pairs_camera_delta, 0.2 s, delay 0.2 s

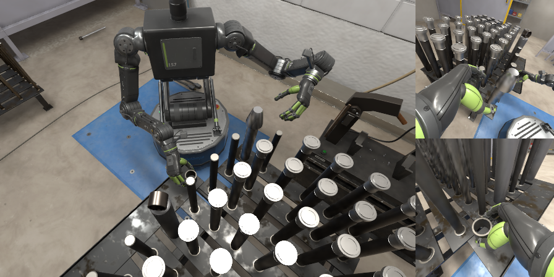R -77 166 956, 60 56 57, -22 80 -56, 44, tips 15 15 124, 22 75 125, 4 75 125, -12 68 122, -28 70 109. L 286 -125 859, -74 42 53, -7 -83 56, 76, tips 15 -1 124, 21 -92 126, 4 -92 126, -13 -92 122, -28 -94 107. Camera 963, 0 -57 -82

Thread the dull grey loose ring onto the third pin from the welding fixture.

R: position x=-1 y=-55 z=-78 rotation rx=+0.1 ry=-0.1 rz=-0.1 grip=-15 thumb thumb_x=+2 thumb_y=+31 thumb_z=-8 index index_x=-1 index_y=-19 index_z=-4 middle middle_x=+1 middle_y=-11 middle_z=-3 ring ring_x=+0 ring_y=+0 ring_z=+0 little little_x=+0 little_y=+0 little_z=+0 | L: position x=+0 y=+0 z=+0 grip=-1 thumb thumb_x=+0 thumb_y=-1 thumb_z=+1 index index_x=+0 index_y=+0 index_z=+0 middle middle_x=+0 middle_y=+0 middle_z=+0 ring ring_x=+0 ring_y=+0 ring_z=+0 little little_x=+0 little_y=+0 little_z=+0
